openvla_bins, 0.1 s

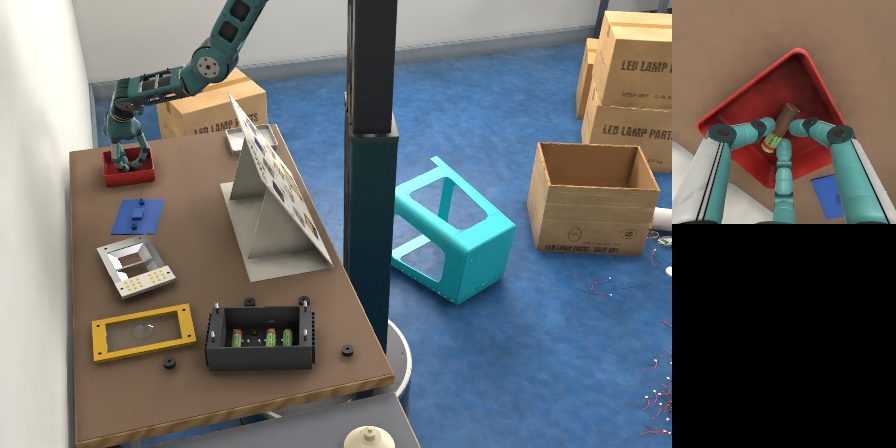R -556 -160 2082, 0 81 58, 66 44 -61, 19, tips 0 -21 152, 14 8 150, -14 8 151. Base. Camera 1117, 0 -81 -58

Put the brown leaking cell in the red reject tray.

128 128 128 128 128 128 5 128 128 128 128 128 128 128 128 128 128 128 128
